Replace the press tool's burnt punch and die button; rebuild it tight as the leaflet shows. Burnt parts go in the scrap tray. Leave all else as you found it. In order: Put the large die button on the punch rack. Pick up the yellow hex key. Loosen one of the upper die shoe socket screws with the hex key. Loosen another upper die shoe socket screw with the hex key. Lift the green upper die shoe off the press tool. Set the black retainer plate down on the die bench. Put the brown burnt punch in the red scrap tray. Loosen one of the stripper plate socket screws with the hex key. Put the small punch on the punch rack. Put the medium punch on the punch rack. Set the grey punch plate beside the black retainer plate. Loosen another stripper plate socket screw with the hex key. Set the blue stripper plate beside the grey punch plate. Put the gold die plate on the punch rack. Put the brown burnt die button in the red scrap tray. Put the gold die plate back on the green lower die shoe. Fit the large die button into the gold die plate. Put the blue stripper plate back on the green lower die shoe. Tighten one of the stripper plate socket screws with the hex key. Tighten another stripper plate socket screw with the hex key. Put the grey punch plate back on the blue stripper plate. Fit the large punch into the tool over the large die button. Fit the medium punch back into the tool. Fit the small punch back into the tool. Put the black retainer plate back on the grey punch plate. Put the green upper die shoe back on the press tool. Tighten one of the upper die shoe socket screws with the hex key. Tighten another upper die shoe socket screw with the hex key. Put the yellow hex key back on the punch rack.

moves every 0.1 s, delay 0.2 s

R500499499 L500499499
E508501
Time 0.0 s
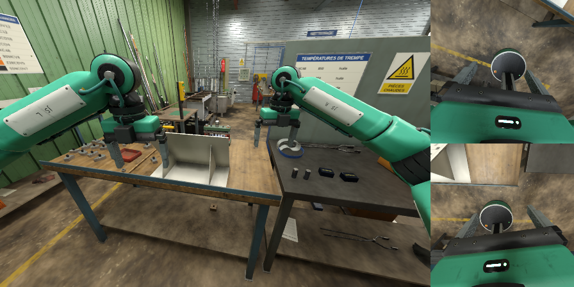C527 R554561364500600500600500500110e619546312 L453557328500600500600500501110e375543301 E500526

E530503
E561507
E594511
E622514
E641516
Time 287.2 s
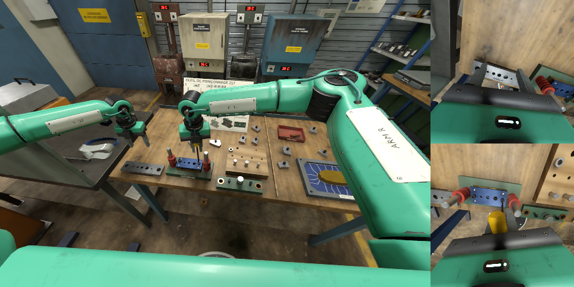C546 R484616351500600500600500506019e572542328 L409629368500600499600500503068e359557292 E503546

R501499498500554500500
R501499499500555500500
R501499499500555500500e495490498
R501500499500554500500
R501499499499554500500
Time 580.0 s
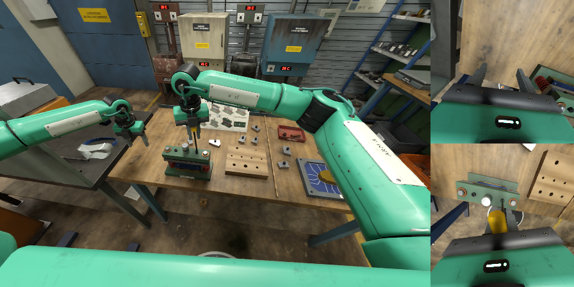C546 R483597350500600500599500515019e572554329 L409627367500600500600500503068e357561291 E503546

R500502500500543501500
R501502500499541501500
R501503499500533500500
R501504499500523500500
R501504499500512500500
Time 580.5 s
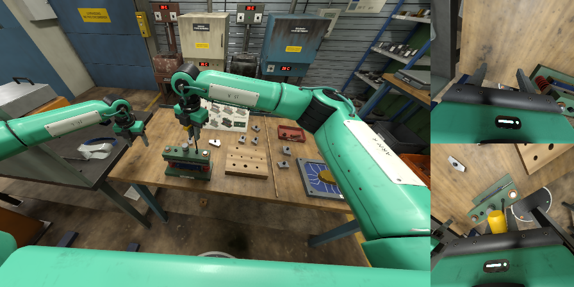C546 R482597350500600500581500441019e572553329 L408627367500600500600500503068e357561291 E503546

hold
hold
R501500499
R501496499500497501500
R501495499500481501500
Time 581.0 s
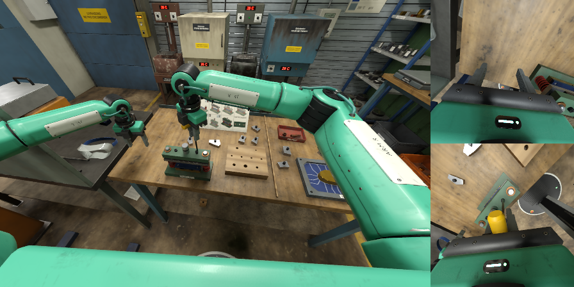C546 R483597351500600500567500426019e572553329 L408627368500600500600500503068e357561291 E503546

R501496498500463500500
R501498497501455500500
R501498498501453500500
R501498498500453500500
R501499498500454500500
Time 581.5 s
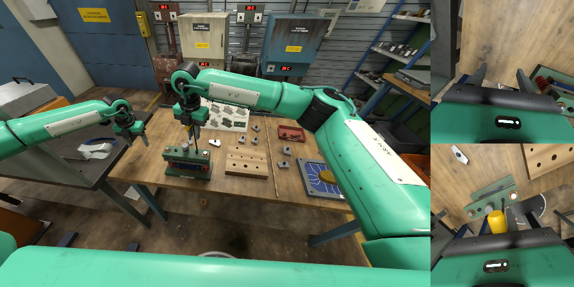C546 R483596350500600500595500470019e572553329 L409627367500600500600500503068e357561291 E503546

R502499498500453501500
R502499499500456501500
R502499499501472500500
hold
hold
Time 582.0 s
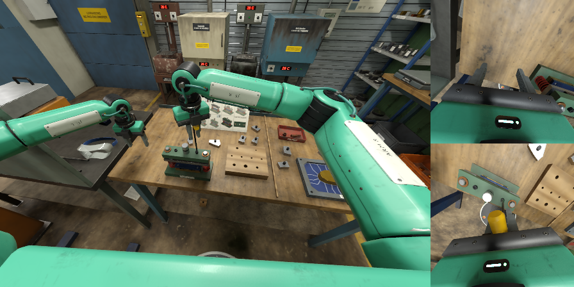C546 R483596350500600500587500549019e573554329 L409627367500600500600500503068e357561291 E503546

R500499498500500500500
hold
hold
hold
R501503498
R500507497
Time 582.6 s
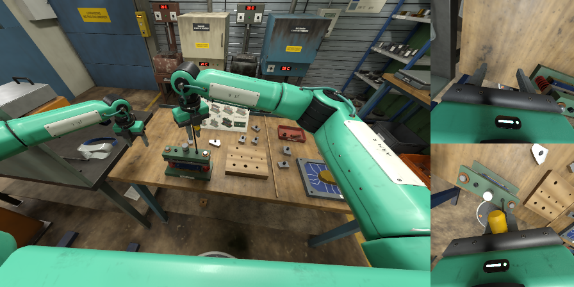C546 R483596350500600500585500552019e572554329 L409627367500600500600500503068e358561291 E503546

R500506498
R500504498
R500504499499500501500
hold
hold
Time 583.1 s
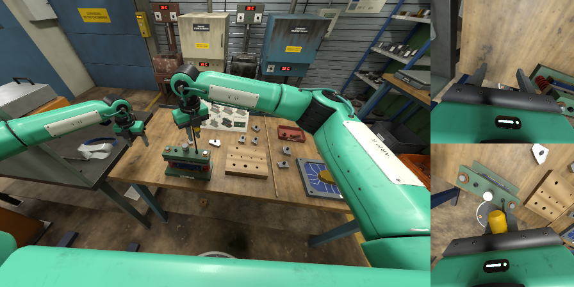C546 R482597350500600501585499552019e572554329 L408627368500600500600500503068e357561291 E503546

R501502498
R501501498500503500500
R501500499499517500500
R501501499499533500500
R501501499499541499500
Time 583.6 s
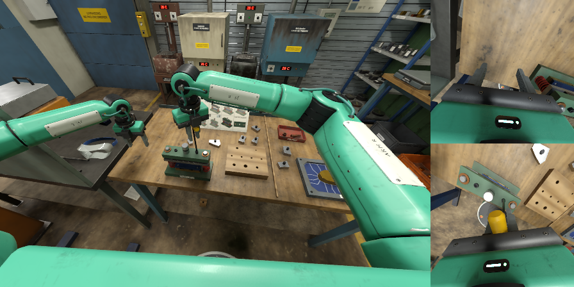C546 R482597349499600501587500549019e572554329 L409627367500600500600500503068e358561291 E503546

R501501499500542499500
R501501500499543500500
R501501500499543500500
R501502500499543500500
R501502499500541500500
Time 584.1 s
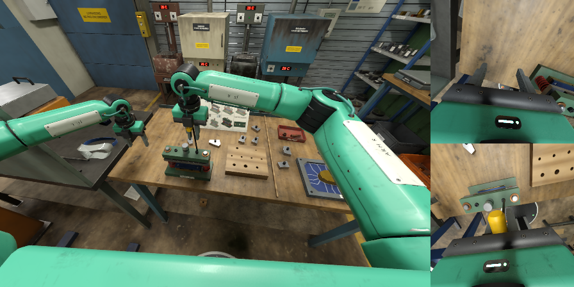C546 R482597350500600500597500476019e572554329 L409627367500600500600500503068e358561291 E503546

R501503499500533500500
R501504499500523500500
R501504499499512500500
hold
hold
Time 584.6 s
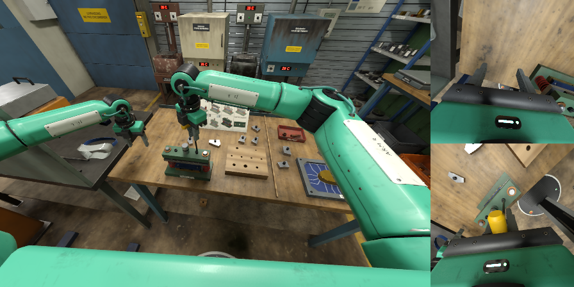C546 R482597351500600501568501426019e572553329 L408627367500600500600500503068e357561291 E503546

hold
R501499498
R501495498500497500500
R501494498500481501500
R501496497501463501500
R501498497501455500500
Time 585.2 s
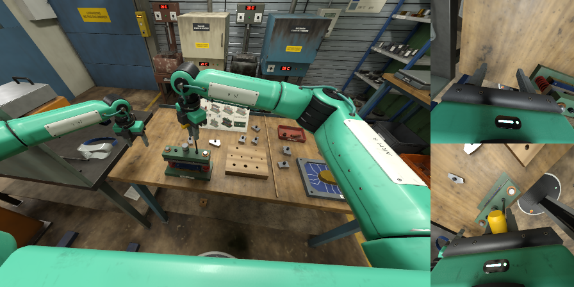C546 R482596350500600500570500429019e572553329 L409627367500600500600500503068e358561291 E503546

R501499498501453500500
R501499498500453500500
R501499498500453500500
R501499497500453500500
R502499497501456501500
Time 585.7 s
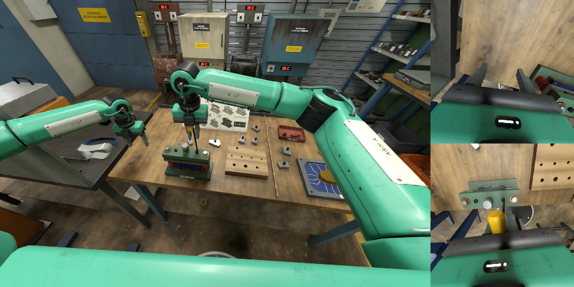C546 R482596350500600500600500504019e572553329 L409627367500600500600500503068e357561291 E503546

R502499498501473501500
R502499499500490500500
R501499499
hold
hold
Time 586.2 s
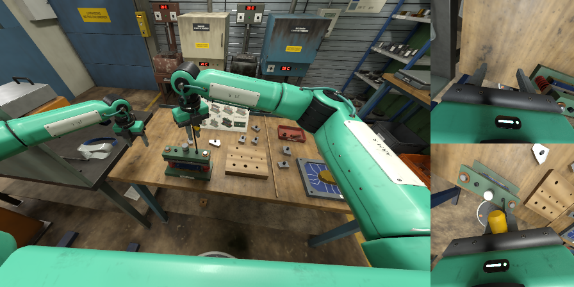C546 R482596349500600500585500553019e572554329 L409627367500600500600500503068e357561291 E503546

hold
hold
R501492499
R504486500500502500500
R517485504500514500500
R534490510500528501500
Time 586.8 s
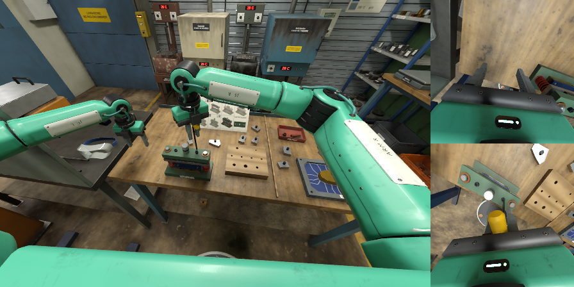C546 R482594349500600500585500552019e572553329 L409627367500600500600500503068e357561291 E503546

R545499515500537501500
R548509516500541501500 L502498499500500500500
R548514517500542501500
R548515517500542500500
R548514517500542500500
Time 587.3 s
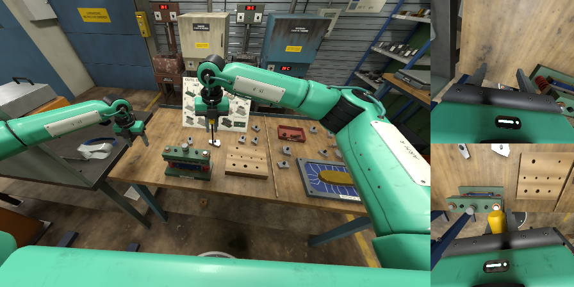C546 R501594356498600501600502496019e587553327 L408627367500600500600500503068e357561291 E503546

R549514516500542500500
R549514517500542501500
R549514517501542501500
R549515517501542500500
R549514517500542500500
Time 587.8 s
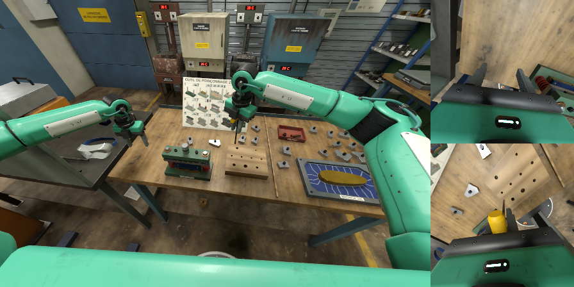C546 R527602366498600502568503427019e607557320 L408627367500600500600500503068e357561290 E503546

R548514517500542500500
R547516516501540500500
R537520512501531499500
R526521508501521499500
R513514503500511500500
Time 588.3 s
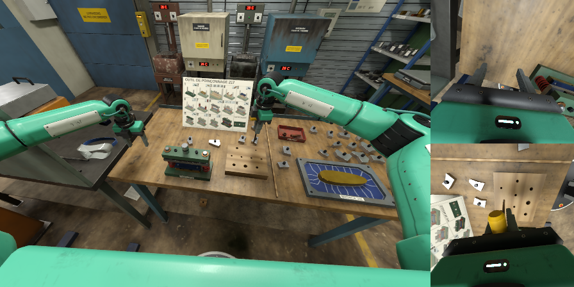C546 R552611376500600504499504400019e621562312 L408627367500600500600500503068e357561290 E503546

R504504500
hold
hold
hold
L501499499
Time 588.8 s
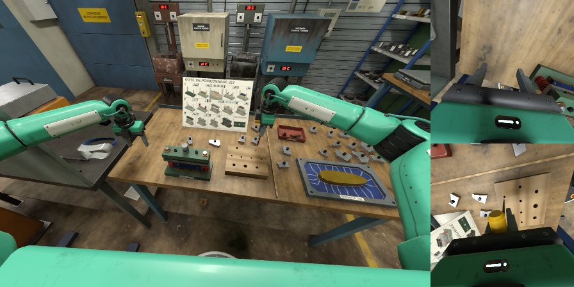C546 R557616377501600504485504401019e624565310 L408627367500600500600500503068e357561290 E503546

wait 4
R500499499
hold
R500499499
R500499499
hold
hold
R501509498501501500500
R502518498
R502519498501500501500
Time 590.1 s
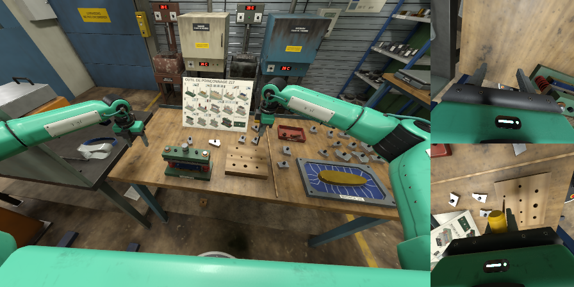C546 R556616377501600504486504401019e623565310 L408627367500600500600500503068e357561290 E503546

R501513499
R501508498
R500505498
R500506499
R501508499
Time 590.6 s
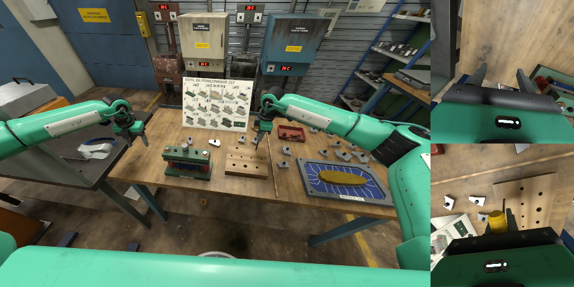C546 R557624377500600505485505401019e624569309 L408627367500600500600500503068e357561290 E503546

R501505499
hold
hold
hold
R501504499
R501508499
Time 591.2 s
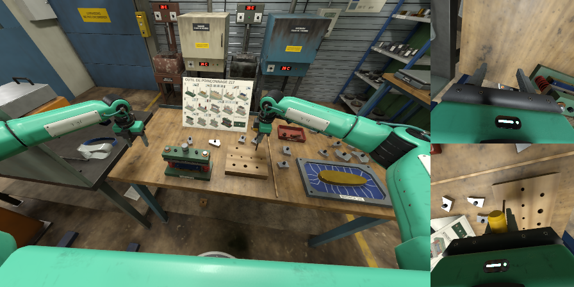C546 R557627377500600505485505401019e624570309 L408627367500600500600500503068e357561290 E503546

R500506499
R500502499
hold
hold
R501504499
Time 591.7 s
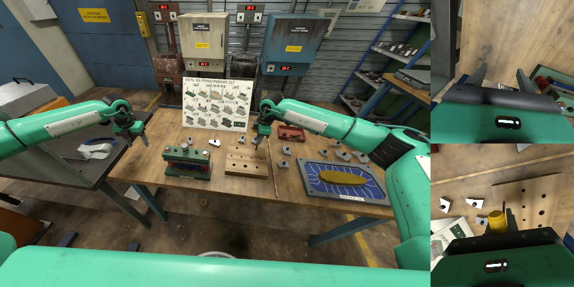C546 R557630377500600505485505401019e624571309 L408627367500600500600500503068e357561290 E503546

R501508499
R500507499
hold
hold
hold
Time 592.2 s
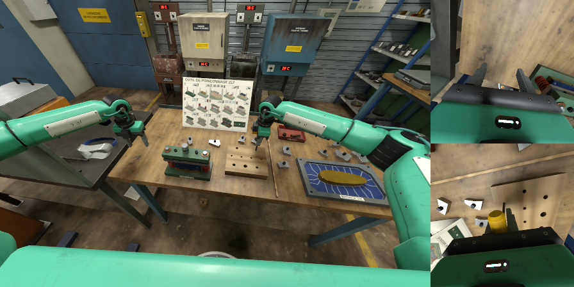C546 R557632377500600505485505401019e623572309 L408627367500600500600500503068e357561290 E503546

R501499499500500500515
R501499499500500500509
hold
hold
R501500498499500500500
R502500496497500500500
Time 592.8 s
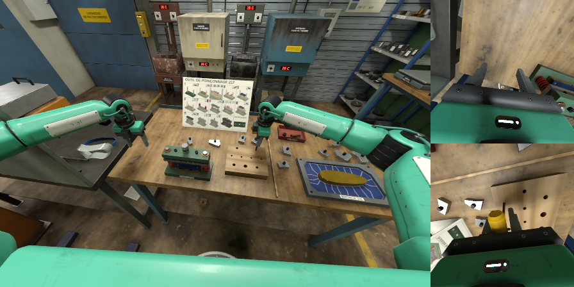C546 R557632377501600505485505401028e623572309 L408627367500600500600500503068e357561290 E503546

R502500496496500500492
hold
R501500499499500500492
hold
R501500498500500500492
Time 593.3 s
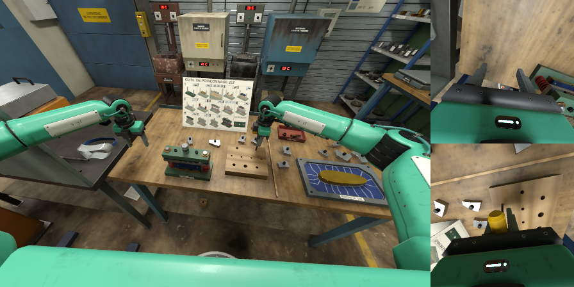C546 R557632376501600501485501401019e623572310 L408627367500600500600500503068e357561291 E503546

hold
hold
R501500499
hold
hold
R501497499
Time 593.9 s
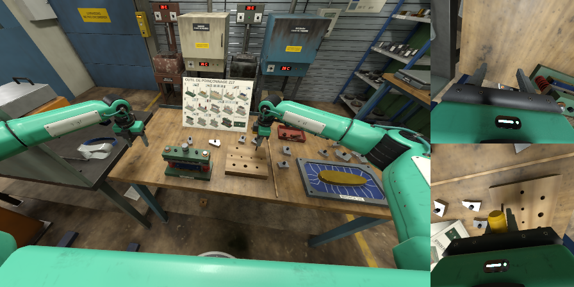C546 R557632376500600501485501401019e623572310 L408627367500600500600500503068e357561291 E503546

R501492499
R501480499
R501469498
R501464498
R501466499
R500478499
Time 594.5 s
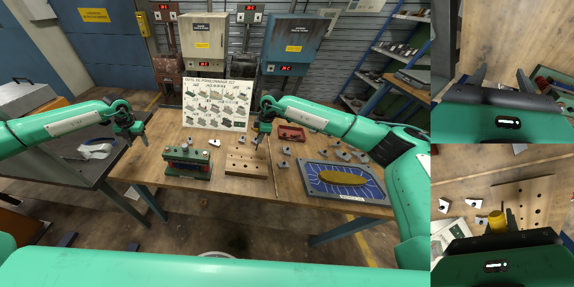C546 R557625376500600501485501401019e623569310 L408627367500600500600500503068e357561290 E503546

hold
hold
hold
hold
hold
R487486494500487500500
